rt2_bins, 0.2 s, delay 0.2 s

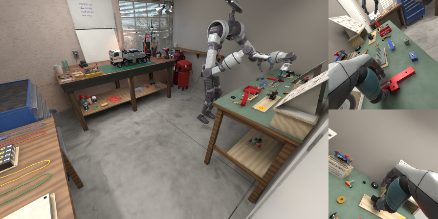R 658 -240 1080, 46 -1 -89, 89 0 46, 42, tips 21 26 153, 30 89 154, 6 89 154. L 687 260 891, -1 0 -100, -23 97 0, 41, tips 21 -27 153, 30 -89 155, 5 -89 154. Base. Camera 1091 -1799 1474, -66 51 -55, 61 79 0

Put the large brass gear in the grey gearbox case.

0 128 128 128 128 128 128 164 128 128 128 128 128 128 128 128 128 128 128 128 128 128 128 166 128 128 128 128 128 128 128 128 128 128 128 128
